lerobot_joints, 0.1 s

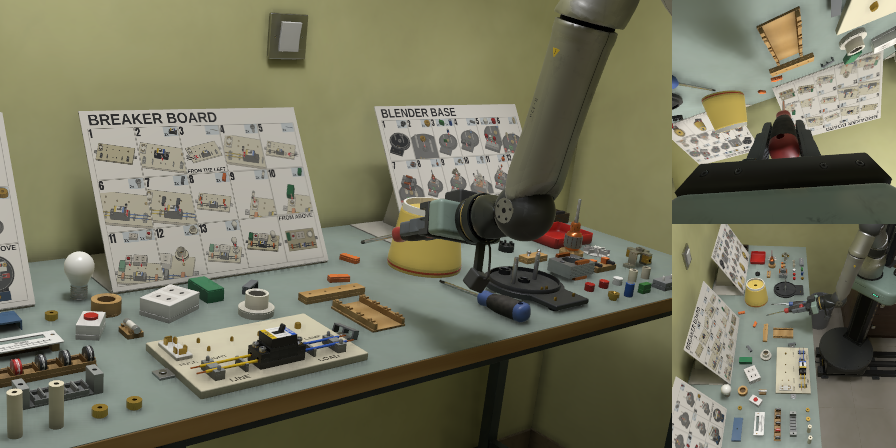R joints -11 43 -7 129 -118 59 8, 538 -132 153, 55 -74 -38, 83 51 21, 33. Torso joints 587. Camera 601 1122 500, 5 -96 -27, -99 -7 9
{"j1.pos": -11.4, "j2.pos": 43.1, "j3.pos": -7.1, "j4.pos": 128.7, "j5.pos": -117.7, "j6.pos": 59.1, "j7.pos": 7.7, "grip.pos": 30, "t1.pos": 586.9}

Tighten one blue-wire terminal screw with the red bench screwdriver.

{"j1.pos": -10.8, "j2.pos": 39.4, "j3.pos": -5.0, "j4.pos": 124.1, "j5.pos": -108.7, "j6.pos": 52.7, "j7.pos": 2.1, "grip.pos": 0, "t1.pos": 586.9}
